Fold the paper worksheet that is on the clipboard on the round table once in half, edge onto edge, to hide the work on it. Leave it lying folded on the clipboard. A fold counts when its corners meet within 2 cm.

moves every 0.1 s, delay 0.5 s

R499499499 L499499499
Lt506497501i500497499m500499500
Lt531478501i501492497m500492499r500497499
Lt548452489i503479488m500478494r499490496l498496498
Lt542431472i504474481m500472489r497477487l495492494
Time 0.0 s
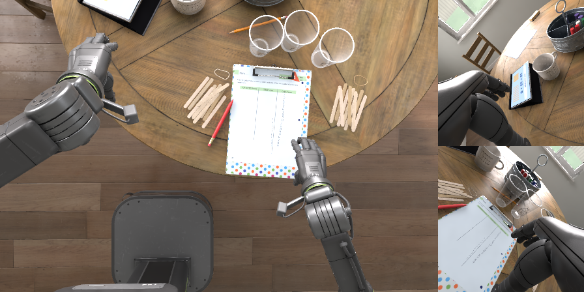C588 R554704240500600500500500600081t513490603i518589604m503590605r489590602l476588586e581678149 L458656283500600500500500400081t513510603i518411604m503410605r489410602l476412586e396613214

Lt509426460i504477481m500475486r496474483l492487488
Lt489447468i502488488m500482487r497484489l492488488
Lt484471482i501496496m500492493r499492493l495494494
Lt494491493i499501501m500499499r500497497l498498497
Lt496505505i494520515m500524515r500507505l499501501
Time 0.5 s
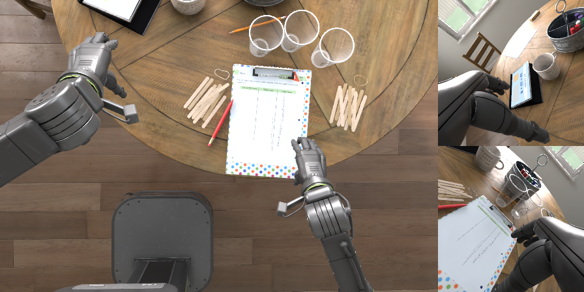C588 R554704240500600500500500600081t513490603i518589604m503590605r489590602l476588586e581678149 L458656283500600500500500400071t553480600i520397597m503395602r489403600l475411585e396613214

Lt492518511i492549523m500564510r502545517l501519510
Lt483530510i494567517m501580483r505578497l509552505
Lt474537500i498553506m502560460r506572465l513562480
Lt477529495m501526465r503539456l509543464
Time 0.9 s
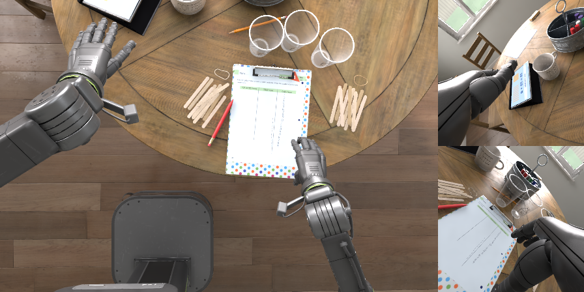C588 R554704240500600500500500600081t513490603i518589604m503590605r489590602l476588586e581678149 L458656283500600500500500400025t552415563i522382585m503374589r486381585l468401576e396613214

Lt484519496i500509498r501509473l506514471
Lt492509497i500503499m501502494l503502489
Rt503499500i500503499m500503500r500503499 Lt497503498i500503499m501500496r500500497l501500495
Rt520492496i501510496m500515496r498516493l497507495 Lt498502499i500504499
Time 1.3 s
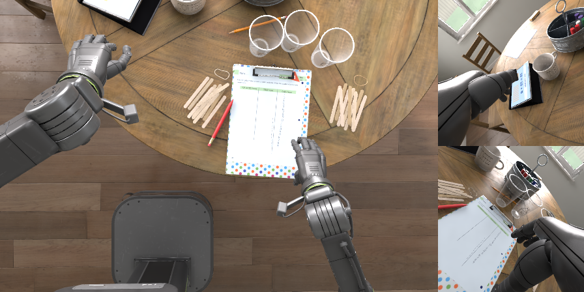C588 R554704240500600500500500600081t513490603i518589604m503590605r489590602l476588586e581678149 L458656283500600500500500400000t539436574i514438608m504450591r490445594l474439587e396613214

Rt520492495i502508496m500519493r497518492l496505496 Lt499502499i500504499m500500499
Rt520494495i502507496m500518492r497517490l495505496
Rt518498495i502507496m500517491r498516488l496505496
Rt515500496m500512493r498514488
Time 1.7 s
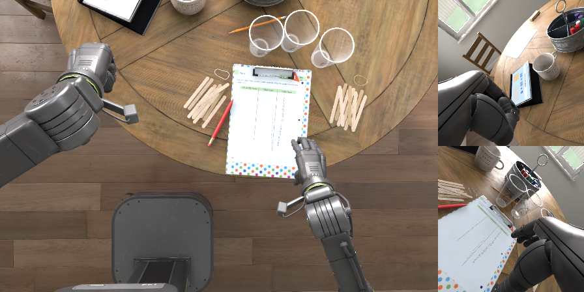C588 R554704240500600500500500600081t513490603i518589604m503590605r489590602l476588586e581678149 L458656283500600500500500400000t519461569i514456606m505464564r492466557l481468553e396613214

Rt517501494i501507496m501509494l498505496
Rt518502492i501507496m501507495l498505495
Rt518502491i501507496m500506496l498505495
Rt517503490i501507495m500505496r500500499l499505495
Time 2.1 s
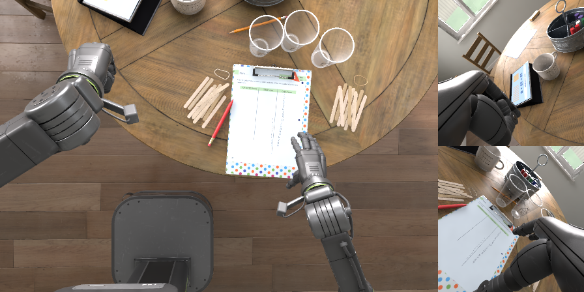C588 R554704240500600500500500600081t536482599i519596602m503610598r486610593l473592583e581678149 L458656283500600500500500400000t518463567i514460605m505463562r492466555l481467550e396613214

Rt515504489i501507495m500504496l499505495
Rt515505488i500507495r500501498l499504495
Rt513505488i500507495r500503496l498503496
Rt510504490i500506494l499503496
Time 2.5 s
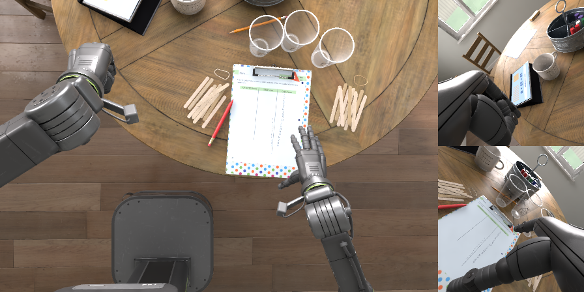C588 R554704240500600500500500600081t558483590i521602598m504623590r485622582l470597579e581678149 L458656283500600500500500400000t518463567i514460605m505463563r492466555l481467550e396613214

Rt509504490i501506494l499503496
Rt508504490i501508492
Rt508505489i501506493
Rt508505488
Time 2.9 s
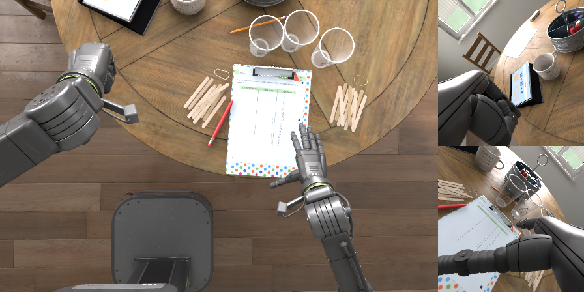C588 R554704240500600500500500600081t578488577i521610592m504628586r485620584l469602574e581678149 L458656283500600500500500400000t518463567i514460605m505463563r492466555l481467550e396613214

R498498498t507506488i500501498l499501498
Rt507506487i500503496
Rt506507485
Rt505507484
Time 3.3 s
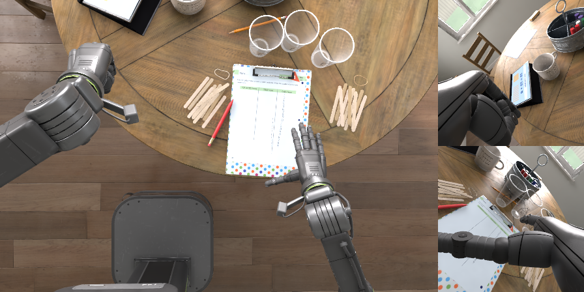C588 R554704240500600500500500600081t590493564i522619584m504628586r485621583l468604572e581678149 L458656283500600500500500400000t518463567i514460605m505463563r492466555l481467550e396613214

Rt504505485
hold
hold
R508500501502497500500 L514500489502505499500
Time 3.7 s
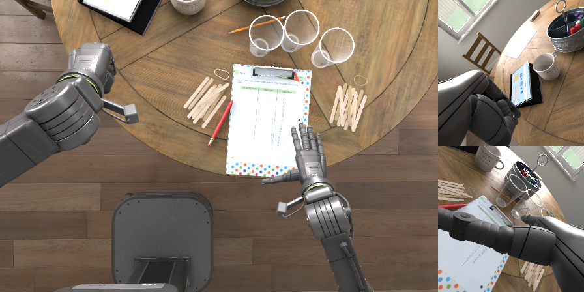C588 R554703240500600500500500600081t599502548i522619583m504628586r485621583l468603572e581678149 L458656283500600500500500400000t518463567i514460605m505463563r492466555l481467550e396613214

R516500503503494501500 L530501480505511498500
R526502505504491502500 L547504471507517498500
R530503505505489502500 L556507466509520497500
R532505506505489502500 L560511464509522497500
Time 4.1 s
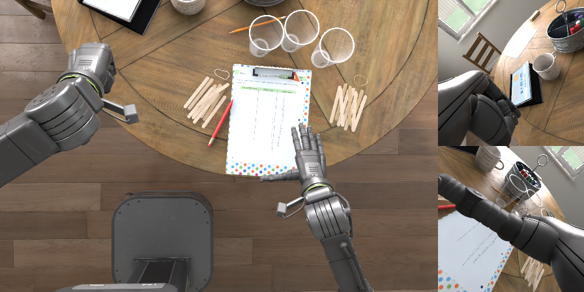C588 R554703240500600500500500600081t604509532i522620582m504628586r485621583l468603572e581678149 L458656283500600500500500400000t518463567i514460605m505463563r492466555l481467550e396613214

R532507507506489501500 L560515463509522496500e522498497
R532509507506489501500e498510500 L559520463509523496500e525499498
R531512506506488502500e498510502 L558525464509523496500e527503500
R530514506506488502500 L557530465509523496500e524514511
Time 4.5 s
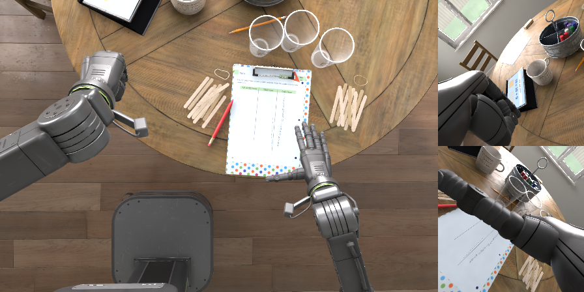C588 R559704241498600502493497600081t604509531i522620582m504628585r485621583l468603572e580681147 L467657277501600505489505401000t518463567i514460605m505463563r492466555l481467550e399611213

R529517506506488502500 L555535466509523496500e521528522
R528519506506488501500 L552539467509523496500e519542532
R526521506506488501500 L550543469509523496500e519553536
R525522505505489501500 L547547471509523496500e519563537
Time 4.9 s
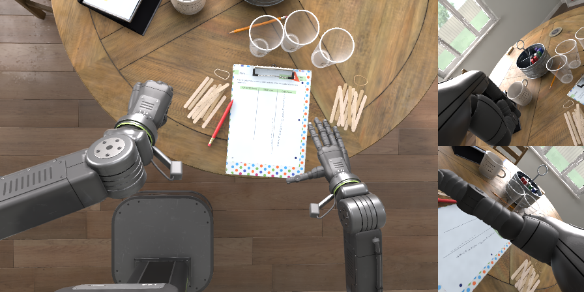C588 R570706244496600508481491598081t604509531i522620582m504628585r485622582l467603572e579683146 L487662267507599514466516407000t518463567i514460605m505463563r492466555l481467550e406611212

R523524504505489502500 L545551472509523496500e519572535
R521526504505489502500 L541554474509523496500e518580531
R520527504506488502500 L538557476509522495500e518587525
R518528503506488502500 L535560478509522495500e516592518
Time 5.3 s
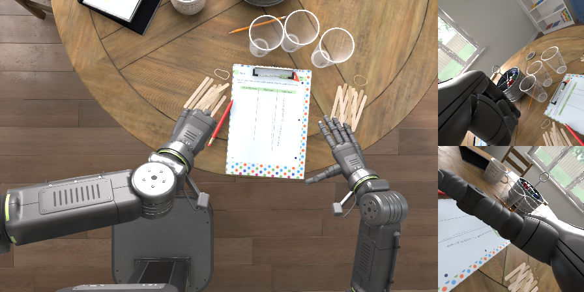C588 R579712246492599513468485593081t604509531i522621582m504628585r485622582l467604571e579684148 L504673257514597521445525420000t518463567i514460605m505463563r492466555l481467550e412621219

R517529503506488502500 L532562480510522495500
R516530502506489501500 L529564481510523496500e512598501
R516530501506489501500 L527566482510523496500e507597493
R515531500506489501500r500501499 L524569484510523496500e507598485
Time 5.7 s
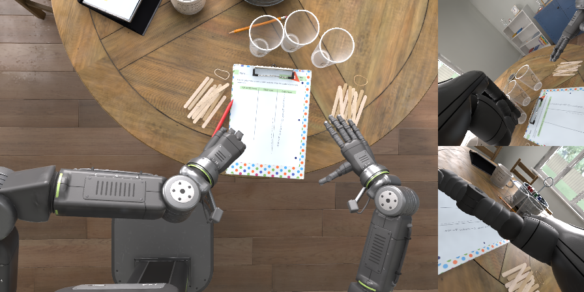C588 R586720248487598517456479588081t604509531i522621581m504628585r485622582l467604571e580684152 L519689249522594526428534439000t518463567i514460605m505463562r492466555l481467550e418644230

R513530501505489501500 L521569486510522496500e507585478
R509528501504489501500 L517563488509519497500e507569476
R505523502504491501500 L513553490507516497500e507553477
R501515502i500500499r500499500 L507535494e506533483
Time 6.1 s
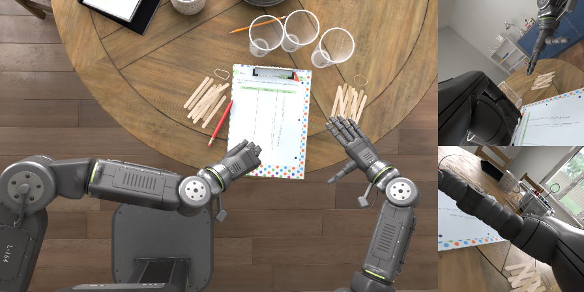C588 R592730249482596521446472579081t604509531i522621581m504628585r485622582l467604571e580684159 L530708243533590528418542462000t518463567i514460605m505463562r492466555l481467550e422672232

R499507501501497500500 L503519496503506499500e504518490
R498502499r500499501 Le502507495
Ri501502497
hold
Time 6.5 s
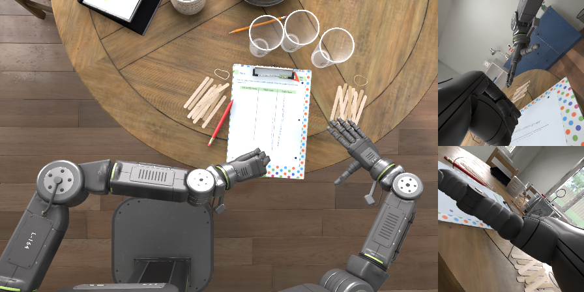C588 R596739250477594524438467571081t604509531i522621581m504628585r485623581l467604571e577692170 L538728239543586528413547486000t518463567i514460605m505463562r492466555l481467550e424695225

L499500500
R498500500 L499501500
R491509503500498500500 L498509502
R484520506500496500500 L498517503e502514492
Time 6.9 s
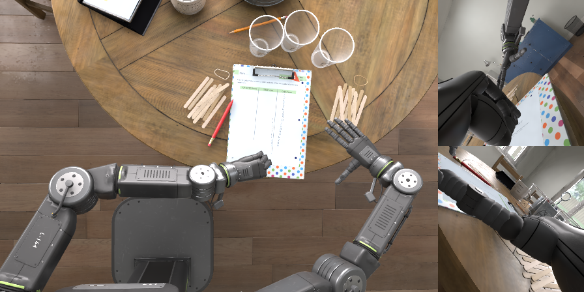C588 R596742251476594525435466568081t604509531i522619583m504628585r485622581l467604571e576694173 L539735238546585527413549494000t518463567i514460605m505463562r492466555l481467550e424699223

R481524508500495500500 L498521504
R483521509 L499521504
R489513506 L499517502
L499514501
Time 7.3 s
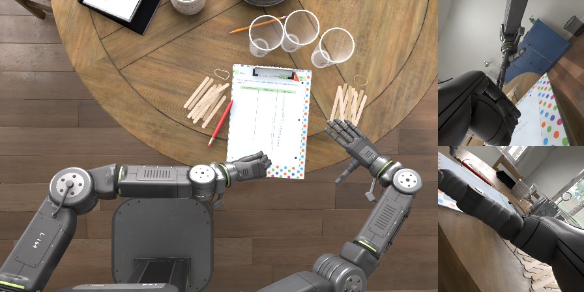C588 R596743251476594524435466568081t604509531i523620583m504628585r485622582l467604571e575694173 L539735238545585527413549494000t518463567i514460605m505463562r492466555l481467550e425700223

hold
L499504499
hold
R499499499500499500500
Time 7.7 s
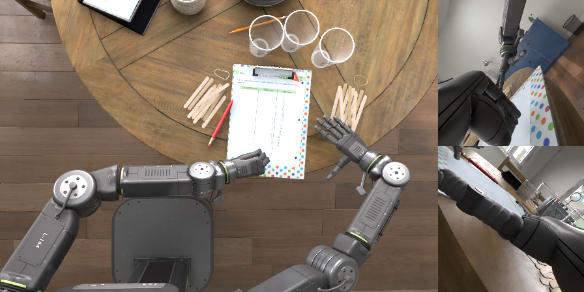C588 R591750254475594523432466565081t604509531i523620583m504628585r485622582l467604571e573698177 L539742239545585527413549494000t518463567i514460605m505463562r492466555l481467550e425704220

hold
hold
hold
hold
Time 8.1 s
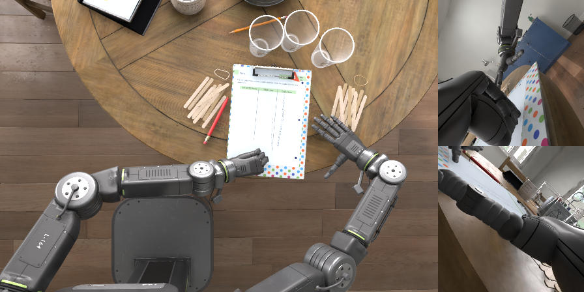C588 R591751254475594523432466565081t604509531i523620583m504628585r485622582l467604571e572699178 L539744239546585528413549494000t518463567i514459605m505463562r492466555l481467550e425705219

R499499499
hold
R498500501 L500502502
R497501504 L500501506
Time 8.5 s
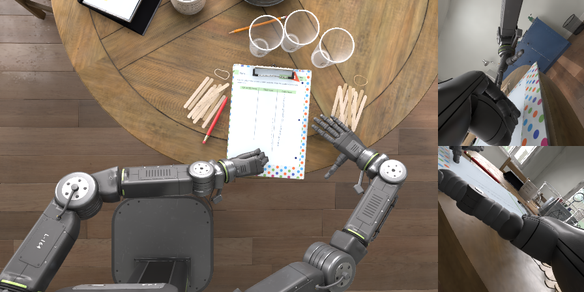C588 R591751254475594523431466564081t604509531i523620582m504628585r485622582l467604571e572699178 L539744239546585528413549494000t518463567i514459605m505463562r492466555l481467550e425705219

R495502507 L501501513
R494502507500499500500e497498510 L501501519i500501500
R492501508e498497509 L501501523
R489499508501498499500e500497507 L500501525
R485499510501497500500e498499507 L500501523
R479499512500495500500 L500501517
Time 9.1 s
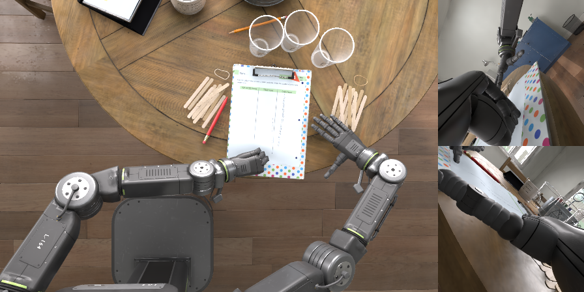C588 R590751255475594523431466564081t604509531i523620582m504628585r485622582l467604571e571699180 L539744241546585527413549494000t518463567i514459605m505463562r492466555l481467550e426704220

R475499513500495500500 Li500502499
R473499513500495500500 L499501505
R475498507500496500500 L498498500i501503499
R479498500 L496494497i500501500
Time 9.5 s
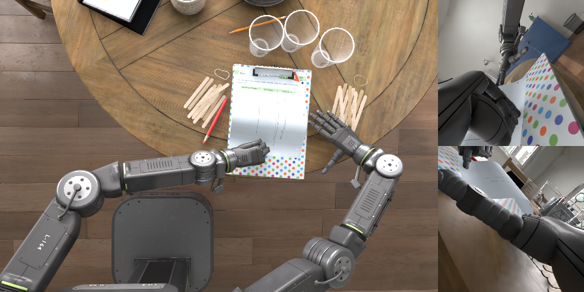C588 R588752258475594523430466563081t604509531i523620582m504628585r485622582l467604571e571698182 L540744248546585527413549494000t518463567i514459605m505463562r492466555l481467550e429698222

R483497488 L490486491
R486496475 L480475483i500501500
R483496463501502501500 L465468479i500499500
R478496456502504501500 L449467478i500499500
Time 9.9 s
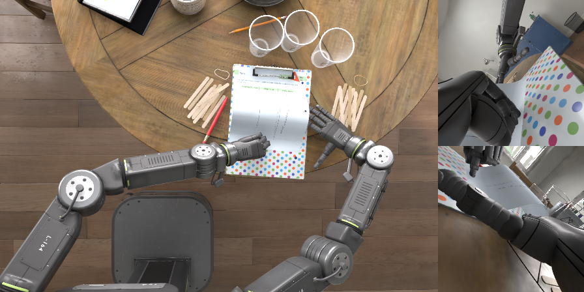C588 R580752262473594521427466559081t604509531i523620582m504628585r485622582l467604571e570699183 L540744250546585527413549494000t518463567i514459605m505463562r492466555l481467550e430697222

R467498456502508502500e515477439 L437472482
R455499461502512503500e509480440 L429479487
R446499469501516503500 L427485496
R440499476501518502500 L428490505
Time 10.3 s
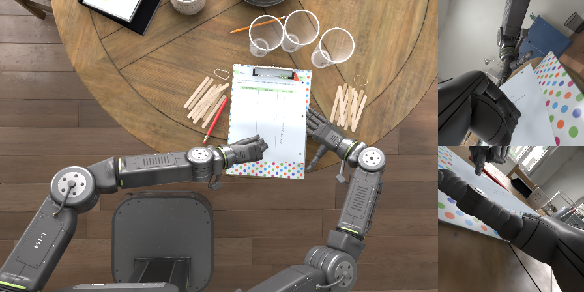C588 R575751257473594521426466559081t604509531i523621582m504628585r485622582l467604571e574697172 L535738247545585527413549494000t518463567i515461604m505463562r492466555l481467550e422698225

R445495483501516502500 L437494519499500500500
R457490491503511503500i500501499 L451499534
R473483500504506503500 L470503546
R487479508504502503500e499501498 L487504553
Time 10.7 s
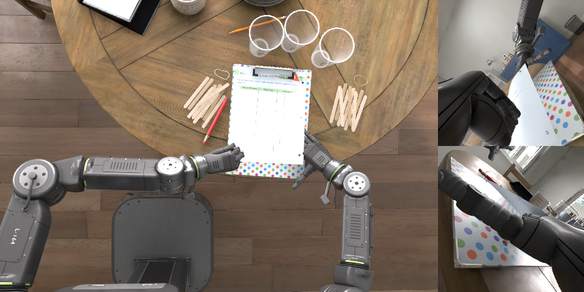C588 R564751245475593526434463566081t604509531i523621581m504628585r485622582l467604571e578691153 L515730243546584528413549494000t518463567i515459604m505463562r492466555l481467550e400698228

R495477514e501499506 L500504552
R499476519502500502500i500499500e503496513 L507503547
R500478524501500501500e506490522 L508502536
R501481528499500500500i500499500 L505500522
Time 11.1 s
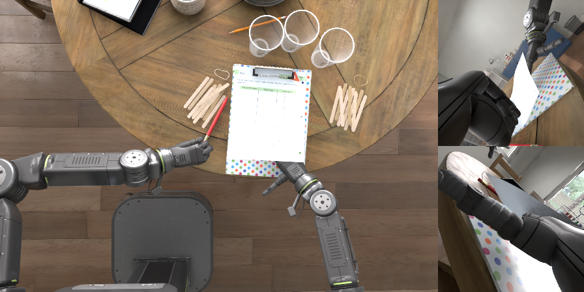C588 R549749241477592532446461574081t604509531i523621581m504628585r485622582l467604571e578688144 L498730251546585527413549494000t518463567i515459604m505463562r492466555l481467550e385691229

R501486531498500498500
R502491532497500497500 L499499503
R504496530496500496500e503489536
R505500527496501496500
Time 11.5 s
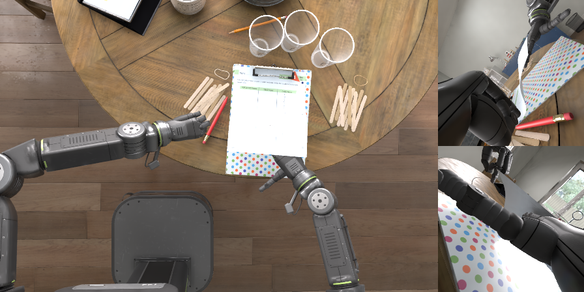C588 R548742247475591534447458573081t604509531i523620581m504628585r485622582l467604571e579686147 L499731266546585527413549494000t518463567i515459604m505463562r492466555l481467550e392680233

R505504522495501496500
R503505516495501496500
R501505510496500496500
hold
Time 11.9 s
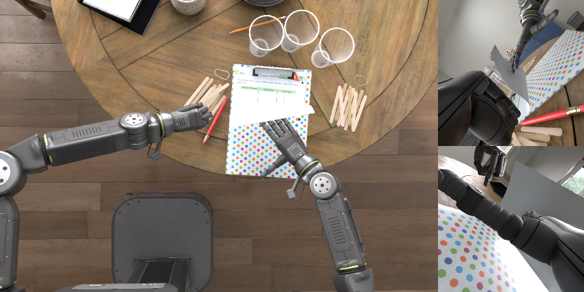C588 R548739257477592531446461575081t604509531i523620581m504628585r485622582l467604571e581681159 L500731269546585527413549493000t518463567i515459604m505463562r492466555l481467550e394678234

hold
hold
hold
hold
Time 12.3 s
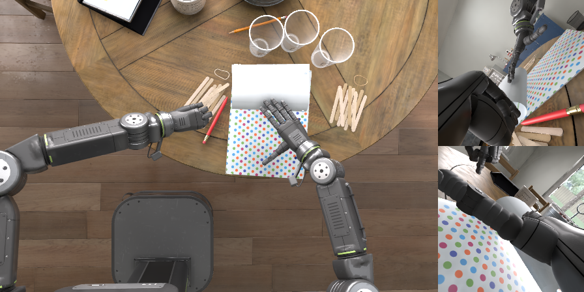C588 R550741263481595526445468577081t604509531i523620581m504628585r485622582l467604571e580683165 L500731269545585527413549493000t518463567i515459604m505463562r492466555l481467550e394678234

hold
hold
L499499498
hold
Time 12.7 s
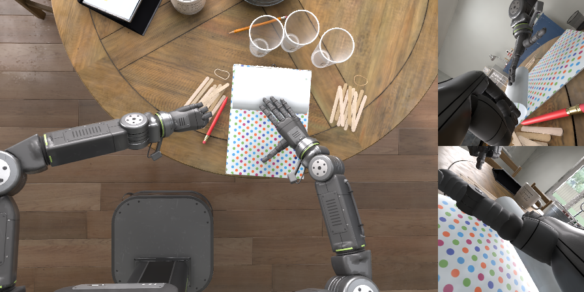C588 R550741264482595525444469577081t604509531i523620581m504628585r485622582l467604571e580684166 L500731269545585527413549493000t518463567i515459604m505463562r492466555l481467550e394678234

hold
hold
hold
R500503502 L511500505
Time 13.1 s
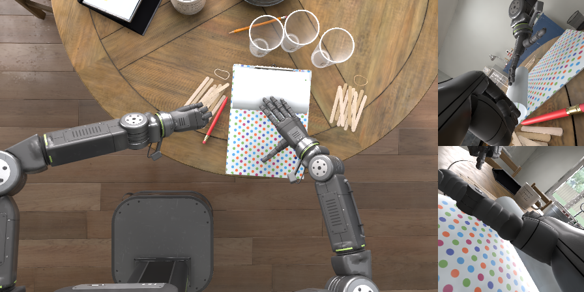C588 R550741264482595525444469577081t604509531i523620581m504628585r485622582l467604571e580684166 L500731269545585527413549493000t518463567i515459604m505463562r492466555l481467550e394678234

R500508505499500499500 L525501510
R500514505498500498500 L540503514
R500517503497500498500 L548505515
R500519500497500498500 L549507512
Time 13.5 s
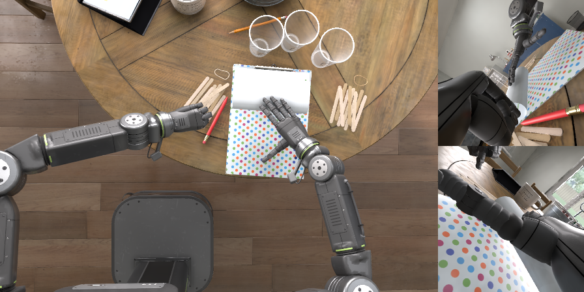C588 R550741264482595525444469577081t604509531i523620581m504628585r485622582l467604571e580684166 L500731269545585527413549494000t518463567i515459604m505463562r492466555l481467550e394679234

R500520497 L545508509e561506487
R499520496498500499500 L535512505
R499519495499500499500 L524517502
R499515497 L513520500
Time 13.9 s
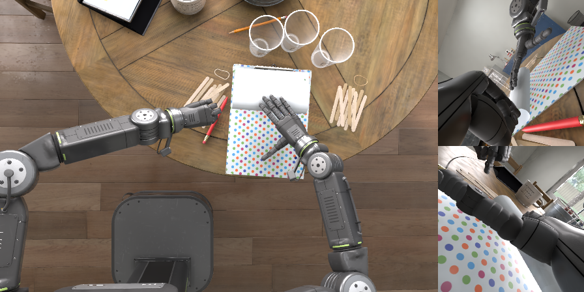C588 R550745265483596523444471577081t604509531i523620581m504628585r485622582l467604571e578688168 L510733273546585527413549494000t518463567i515459604m505463562r492466555l481467550e407676234

R499510498 L506521499
L502518499e510521491
R499500498 L500515499
R501494497i500500501 L499510499
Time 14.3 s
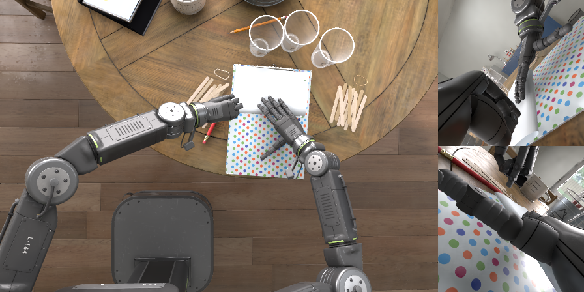C588 R551752265484597521443474578081t604509531i523620581m504629585r485622582l467604571e577692169 L522736275546585527413549494000t518463567i515459604m505463562r492466555l481467550e424678230

R504488494
R510483486498503502500
R514483478497506504500 Li500501500
R515489474496508507500e511466485 Li500502500
